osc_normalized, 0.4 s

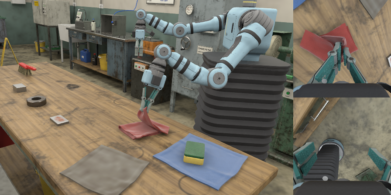R 553 -212 208, 0 0 -100, 0 -100 0, 120. L 487 386 103, 24 26 -94, 93 22 30, 5. Camera 462 1321 484, 2 -94 -34, -100 -4 5

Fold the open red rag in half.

[0.000, 0.000, 0.000, 0.000, 0.000, 0.000, -1.00, -0.200, -0.166, 0.054, 0.275, -0.200, -0.488, 0.93]
